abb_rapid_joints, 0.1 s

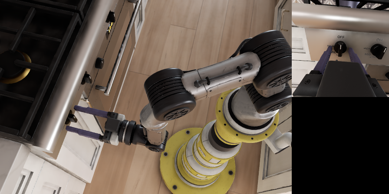R joints 13 23 65 94 32 -92 3, 433 -229 872, 71 -71 0, -71 -71 -1, 52. Camera 388 94 1614, -20 -35 -92, -86 50 0
MoveAbsJ [12.7,23.5,65.4,94.3,32.3,-92.5,2.5], vmax, fine, tool0;
g_MoveTo 51.9;

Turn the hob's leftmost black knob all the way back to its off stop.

g_MoveTo 80.0;
